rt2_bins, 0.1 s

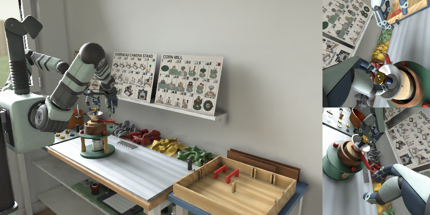R 432 -98 283, 0 0 -100, 74 67 0, 39, tips 13 13 105, 20 65 106, 5 65 105, -8 34 55. L 448 78 272, 0 0 -100, -82 57 0, 19, tips 12 -17 105, 13 -61 106, 6 -37 58, -8 -35 52. Base. Camera -376 -1211 657, 70 66 -25, 68 -73 -1

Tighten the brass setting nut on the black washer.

0 128 128 128 128 128 128 131 128 128 128 128 128 128 128 128 128 128 128 128 128 128 128 128 128 128 255 128 124 127 129 132 127 128 128 128 128 128 128 128 128 128
